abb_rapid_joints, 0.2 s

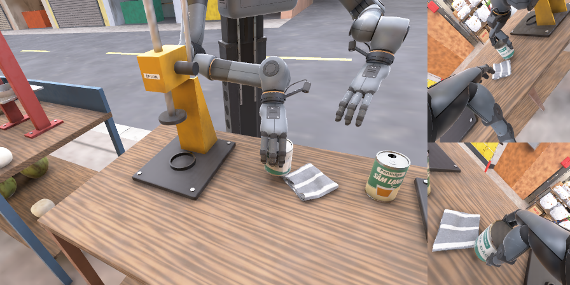R joints 13 24 -38 92 -8 -75 75, 570 -196 89, 0 0 -100, 86 -51 0, 64, tips 16 7 125, 27 89 125, 6 87 124, -16 84 121. L joints 29 38 -45 101 55 -61 -14, 545 74 143, -5 6 -100, -47 88 7, 96, tips 17 36 107, 32 -130 106, 6 -131 108, -20 -131 104. Torso joints 706. Camera 1048 -492 502, -81 20 -55, 30 95 -10
T_ROB_R: MoveAbsJ [13.5,24.2,-37.9,91.5,-8.4,-75.4,75.0], vmax, fine, tool0;
T_ROB_R: g_MoveTo 64.5;
T_ROB_R: Set_thumb [16.2,7.0,125.4];
T_ROB_R: Set_index [27.4,88.7,124.8];
T_ROB_R: Set_middle [5.6,87.4,124.5];
T_ROB_R: Set_ring [-15.9,84.2,121.0];
T_ROB_L: MoveAbsJ [29.1,37.9,-44.6,100.6,55.2,-61.3,-13.5], vmax, fine, tool0;
T_ROB_L: g_MoveTo 96.0;
T_ROB_L: Set_thumb [16.9,36.2,106.7];
T_ROB_L: Set_index [31.8,-129.6,106.5];
T_ROB_L: Set_middle [5.6,-131.2,107.5];
T_ROB_L: Set_ring [-20.5,-130.7,104.1];
Set_torso [706.3];

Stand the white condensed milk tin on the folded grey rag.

T_ROB_R: MoveAbsJ [18.2,21.1,-39.5,86.2,-7.8,-73.8,74.1], vmax, fine, tool0;
T_ROB_R: g_MoveTo 50.0;
T_ROB_R: Set_thumb [19.4,34.2,123.4];
T_ROB_R: Set_index [25.4,64.8,122.7];
T_ROB_R: Set_middle [5.6,76.8,122.6];
T_ROB_R: Set_ring [-16.1,84.7,120.9];
T_ROB_L: MoveAbsJ [29.0,37.9,-44.5,100.7,55.2,-61.2,-13.6], vmax, fine, tool0;
T_ROB_L: Set_thumb [16.8,36.2,106.4];
T_ROB_L: Set_index [31.9,-129.7,106.4];
T_ROB_L: Set_middle [5.6,-131.0,107.8];
T_ROB_L: Set_ring [-20.4,-130.6,104.1];
